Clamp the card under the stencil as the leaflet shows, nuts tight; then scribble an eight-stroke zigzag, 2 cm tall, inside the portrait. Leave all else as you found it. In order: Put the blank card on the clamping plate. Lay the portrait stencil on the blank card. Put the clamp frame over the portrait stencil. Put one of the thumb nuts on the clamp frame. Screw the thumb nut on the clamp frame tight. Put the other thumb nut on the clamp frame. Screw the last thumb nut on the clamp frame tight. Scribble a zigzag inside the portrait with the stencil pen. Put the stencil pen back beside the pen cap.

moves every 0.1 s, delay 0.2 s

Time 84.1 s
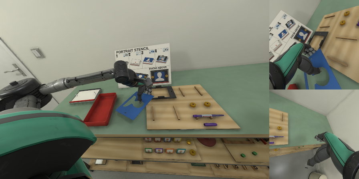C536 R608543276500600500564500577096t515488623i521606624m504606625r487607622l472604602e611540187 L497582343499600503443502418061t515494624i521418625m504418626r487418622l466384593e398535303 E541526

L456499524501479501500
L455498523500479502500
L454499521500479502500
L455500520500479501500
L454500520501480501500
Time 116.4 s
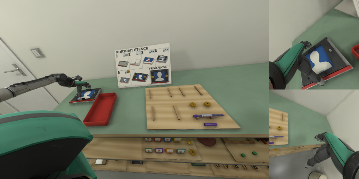C536 R607543276500600500564500577096t515488623i521606624m504606625r487607622l472604602e611540187 L390595384501600499498499400096t515528614i521379614m504378616r487377611l471381591e384527278 E541526

L519465494
L535471489
L548483486l501500500
L553493485
L555500485500501499500e501495499
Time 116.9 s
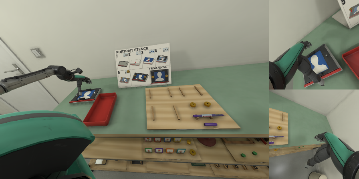C536 R608543276500600500564500577096t515488623i521606624m504606625r487607622l472604602e611540188 L402582380501600500498500400096t515528614i521379614m504378616r487377611l471381591e384522274 E541526

L555501485e501498503
L555500485e502499507
L555498484e503500510
L556498484
L558499485500501500500
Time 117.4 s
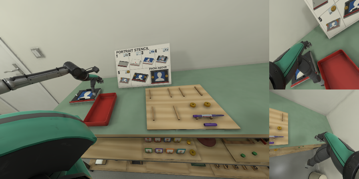C536 R608543276500600500564500577096t515488623i521606624m504606625r487607622l472604602e611540187 L430582373501600500498500400096t515528614i521379614m504378616r487377611l471381591e385521275 E541526

L557500486
L557501485
L556501485
L555500485
L555500484
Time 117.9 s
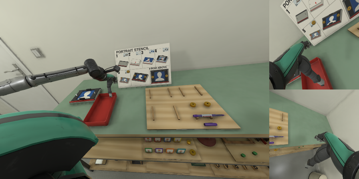C536 R607543276500600500564500577096t515488623i521606624m504606625r487607622l472604602e611540187 L461581365501600500497500400096t515528614i521379614m504378616r487377611l471381591e389524288 E541526

L555500483500501500500
L556500484
L556499484
L557499485
L557499485e551531537
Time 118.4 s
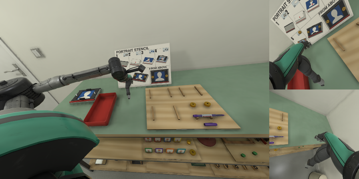C536 R607543276500600500564500577096t515488623i521606624m504606625r487607622l472604602e611540187 L489581356501600500496500400096t515528614i521379614m504378616r487377611l471381591e402538308 E541526

L557499485500501500500e554526532
L556498485
L556499485
L556500484
L556501485
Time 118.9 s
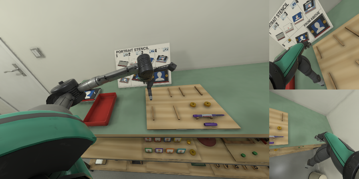C536 R607543276500600500564500577096t515488623i521606624m504606625r487607622l472604602e611540187 L515581350501600500496500400096t515528614i521379614m504378616r487377611l471381591e429551323 E541526

L556501486e558506507
L556500486501501500500
L555499485501501500500
L554500484
L551501485
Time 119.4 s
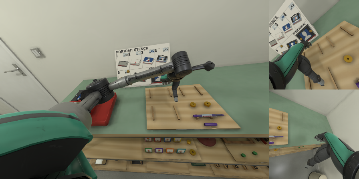C536 R607543276500600500564500577096t515488623i521606624m504606625r487607622l472604602e611540187 L543581343500600500495500400096t515528614i521379614m504378616r487377611l471381591e459555326 E541526

L546502487
L539504489e535496489
L525511493
L512517496
L503515499
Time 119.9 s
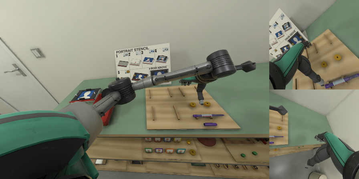C536 R607543276500600500564500577096t515488623i521606624m504606625r487607622l472604602e611540187 L565583337500600501495500400096t515528614i521379614m504378616r487377611l471381591e480554321 E541526

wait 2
L500499500
hold
Lt500499500i499500501m500501500
Lt500496503i498504504m500517503r500509504l500502502
Lt501492506i496510507m500554495r500544505l501522513
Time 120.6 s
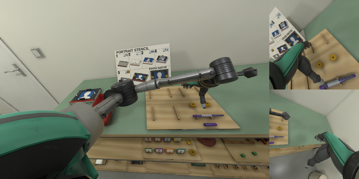C536 R608543276500600500564500577096t515488623i521606624m504606625r487607622l472604602e611540187 L566587337500600501495501400096t515528614i521379614m504378616r487377611l471381591e480556321 E541526

Lt500488508i495514508m501570474r502575481l505558511
Lt500488506i496512506m502557460r502569456l507575483
Lt500491504r504537454l506556457
Lr503509475l505525460
Lt500498501m501502493r500502493l501502479
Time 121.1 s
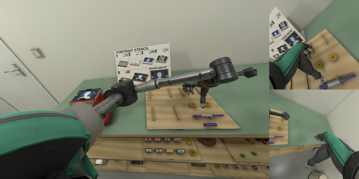C536 R608543276500600500564500577096t515488623i521606624m504606625r487607622l472604602e611540187 L566587337501600501495501400076t515514622i516393623m505454582r490458577l477458582e480556321 E541526

Lm501501495r500501495l501500494
L499503497t500495502i500505502l501500497
L496509493t500489502i500511502m500501498
L495516491t500489501i500511501
L495519492500501501500t499488500i499512500
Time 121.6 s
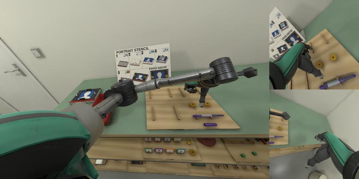C536 R608543276500600500564500577096t515488623i521606624m504606625r487607622l472604602e611540187 L565589336501600501495501400065t516508624i516399625m506456574r490460567l479461560e480557321 E541526

L497518494t499490500i499511500
L498515496t500489500i500512500
L499510498t500488500i500512500
L500505499t500490500i500510500
L500502500t500492500i500505500
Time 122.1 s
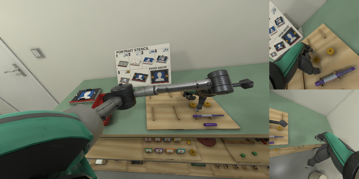C536 R608543276500600500564500577096t515488623i521606624m504606625r487607622l472604602e611540187 L564597333500600501494501400038t515490625i515418625m506456574r490460567l479461560e478561320 E541526

Lt500498500i500503500
Lt500498500
Li500504500r500500499
Lt501493499i501509499m500500498r500500498l500499498
Lt500498500i500503500m500500501r500500499l500499500
